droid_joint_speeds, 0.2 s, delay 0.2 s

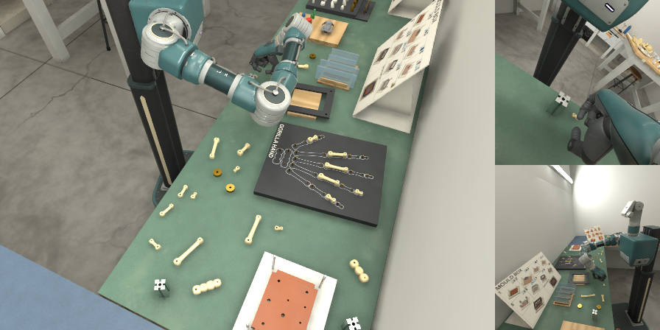R joints 73 17 -80 104 111 -92 -75, 324 76 44, -1 -4 -100, -96 29 0, 6, tips 17 32 106, 18 62 108, 7 43 74, -9 40 66, -22 39 60. Torso joints 656. Base. Camera 439 -959 877, -10 59 -80, 99 16 -1

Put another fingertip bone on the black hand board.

[-0.04, -0.06, -0.01, 0.02, -0.06, 0.04, -0.09, 0.94, 0.000, 0.000, 0.000, 0.000, 0.000, 0.000, 0.000, 0.000, 0.000, 0.000, 0.000, 0.000, 0.000, 0.000, 0.000, 0.000, 0.000, 0.000, 0.00]
